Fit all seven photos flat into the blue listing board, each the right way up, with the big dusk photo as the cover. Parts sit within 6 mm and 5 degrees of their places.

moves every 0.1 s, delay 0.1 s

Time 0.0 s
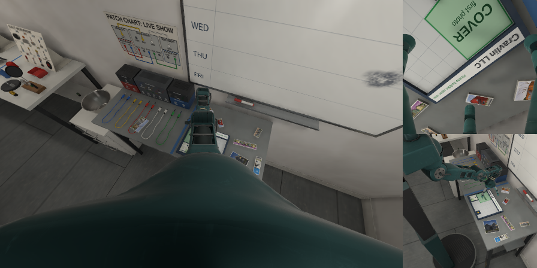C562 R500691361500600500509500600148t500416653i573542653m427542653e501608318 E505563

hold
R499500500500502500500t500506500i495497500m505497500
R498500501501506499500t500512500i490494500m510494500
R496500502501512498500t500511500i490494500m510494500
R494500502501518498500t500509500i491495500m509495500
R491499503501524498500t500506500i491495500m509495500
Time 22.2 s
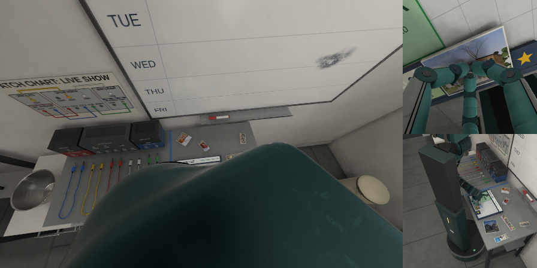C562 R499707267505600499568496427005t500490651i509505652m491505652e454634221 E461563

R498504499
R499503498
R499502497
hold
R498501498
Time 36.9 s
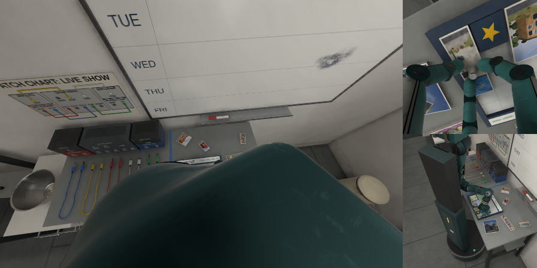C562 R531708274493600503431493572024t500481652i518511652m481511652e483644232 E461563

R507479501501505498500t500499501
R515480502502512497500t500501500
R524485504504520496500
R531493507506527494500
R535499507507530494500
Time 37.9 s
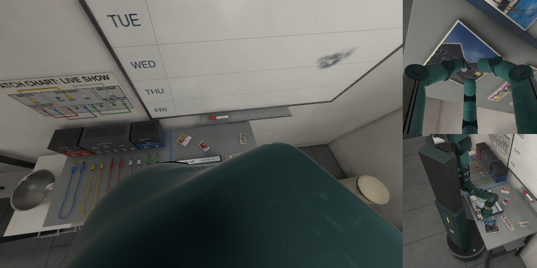C562 R554700278513597519489482598025t500479653i518510652m482510653e493646245 E461563

R508506502501505499500
hold
hold
R500499499
R503499492500498501500
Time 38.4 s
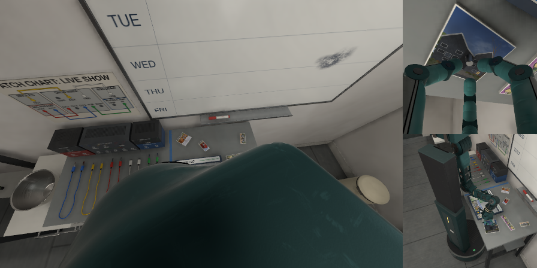C562 R559702279516597520498480598025t500479653i518510652m482510653e495645247 E461563

R506499484499497503500
R509499477497495505500
R511500472495493507500
R512499467494491509500
R512498465494490510500
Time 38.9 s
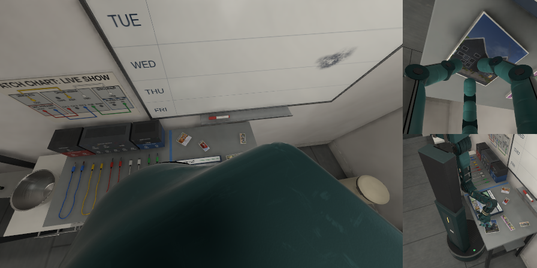C562 R562702270508598517492483598025t500479653i518510652m482510653e498645247 E461563

R512498466495491509500
R510500470496493508500
R507500476497495505500
R505499483498497502500
R503500491499499501500
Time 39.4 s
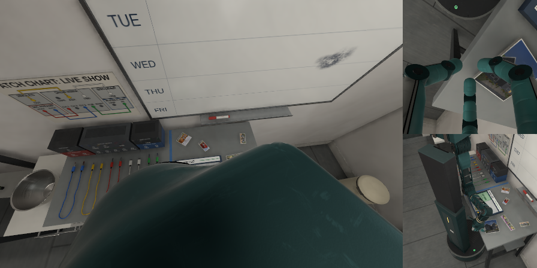C562 R567701253490599510480488597025t500479653i518510652m482510653e505644248 E461563

R501500498
hold
hold
R498500506500496499500
R497501512500491498500
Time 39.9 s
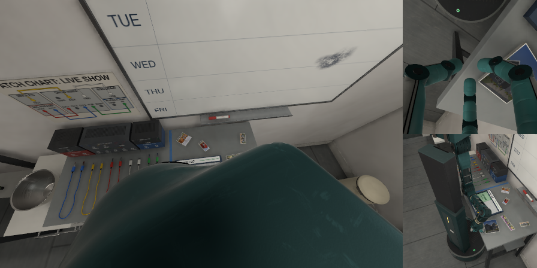C562 R568701251489599509479489597025t500479653i518510652m482510653e506644247 E461563

R496501516500486497500
R495501518500483497500
R495501518500482497500
R495501517501482497500
R496501516501482497500
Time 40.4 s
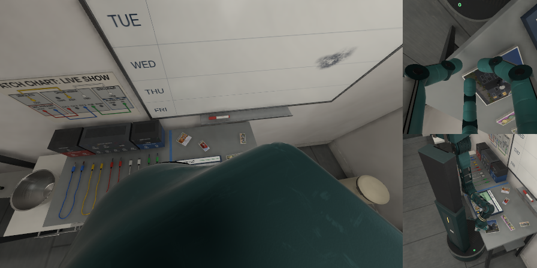C562 R566701259492599506455491589025t500479653i518510652m482510653e501645247 E461563

R496501516500482497500
R496501515500482497500
R497500514500482497500
R496501513500482498500
R496501514500481498500
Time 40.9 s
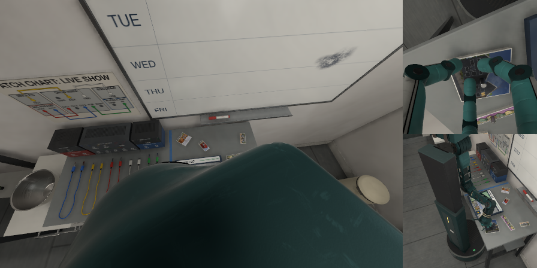C562 R564702267495600504427494568025t500479653i518510652m482510653e495645246 E461563

R497501514500481498500
R497501515499482498500
R496502516499482498500
R495503517500482498500
R495508517500484498500
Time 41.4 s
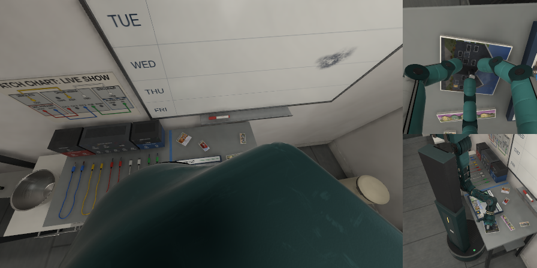C562 R562703275498600501408498539025t500479653i518510652m482510653e492646245 E461563

R496513516500486498500
R498515509500492499500
R499514503t500503500i498499500m503498500
R500509500t500505500i496498500m505497500
R500504500500500500500t500505500i496497500
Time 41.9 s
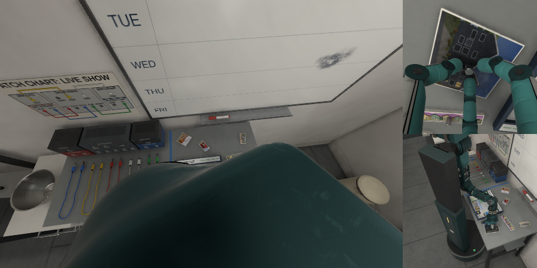C562 R561709281500600500402500521024t500480652i518510652m482510653e492646244 E461563

Rt500505500i496497500m505497500
R500501501t500505500i495497500m505497500
Rt500505500i495497500m505497500
Rt500501500i495497500m505497500
Rt500506497i493496496m508495496
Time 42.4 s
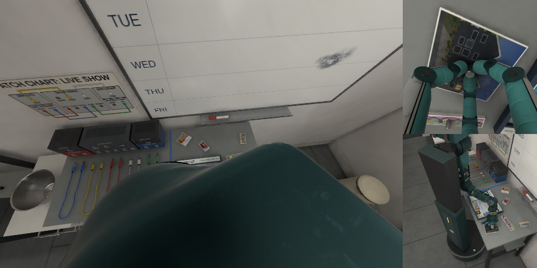C562 R561710282500600500402500521010t500487653i512507653m489506653e492646244 E461563

Rt500518489i478487484m523487483
Rt500529480i466480469m534480468
Rt500532477i463479464m537478462
R500499500t500530478i464479465m537479463
R500492499t500530479m536479464
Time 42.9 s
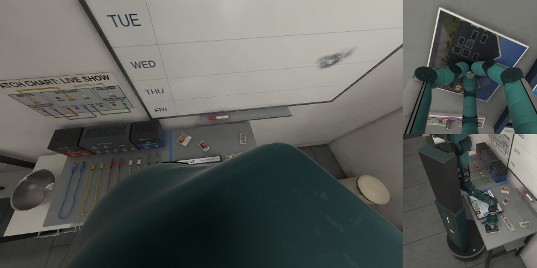C562 R561710281500600500402500521005t500489651i510506652m491505652e492646244 E461563

R499483498500502500500i464479466
R496475498500508500500
R490472500500514501500
R476472502500519502500
R461476502499522502500
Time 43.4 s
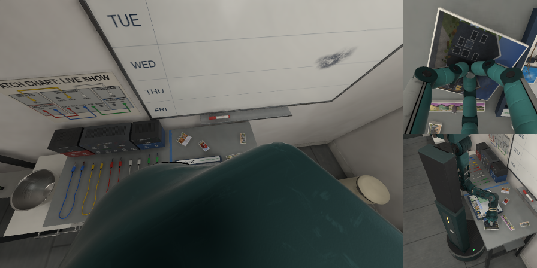C562 R557699281500600500406499535005t500490651i510506652m491505652e491646244 E461563

R446486501498522501500
R438495499500521499500
R440497494509522498500
R447494489517524498500
R460490489521526500500
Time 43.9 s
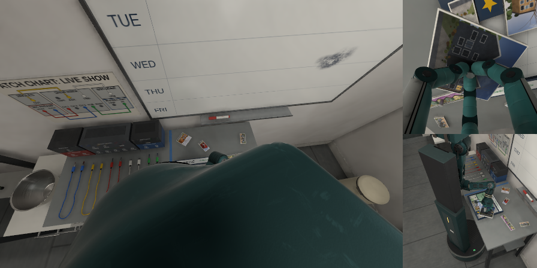C562 R529693280503600508428496569005t500490651i510506652m491505652e485645232 E461563

R472489491522527502500
R479489495521529504500
R481490498519529506500
R482492499516530508500
R484493499515531509500
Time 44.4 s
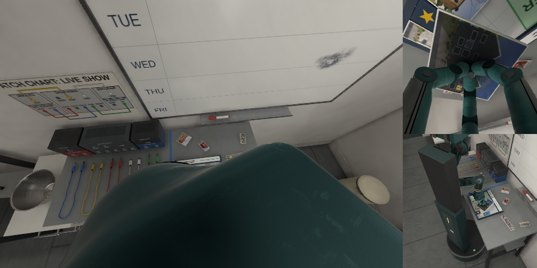C562 R515687278512591541472464589005t500490651i510506652m491505652e477638212 E461563

R486495500513531510500
R487497500511531511500
R488499502509531513500
R488500503507532514500
R488501503504532514500t500528480i464479465m537479463
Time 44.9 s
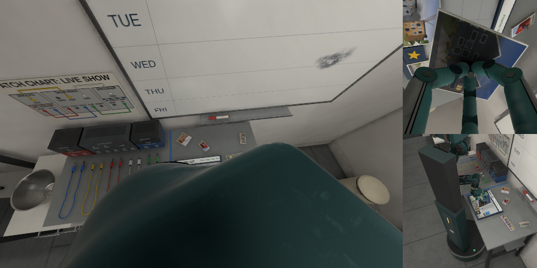C562 R508685279522584549532446578005t500490651i510506652m491505652e474634205 E461563

R487502503503531515500
R487504504501531516500
R486506506498531516500
R485508507495530517500
R484510509493529518500
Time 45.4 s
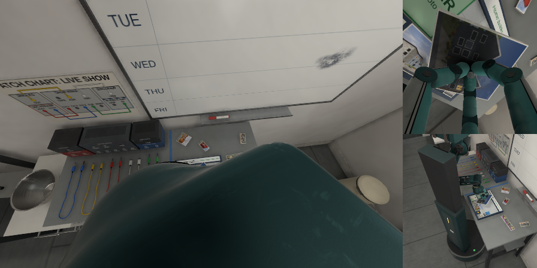C562 R501688281523591535582462543005t500490651i510506652m491505652e475636207 E461563

R480514512488526518500
R474518514484522517500
R467519513484516514500
R463518510486510511500
R468517506491509507500
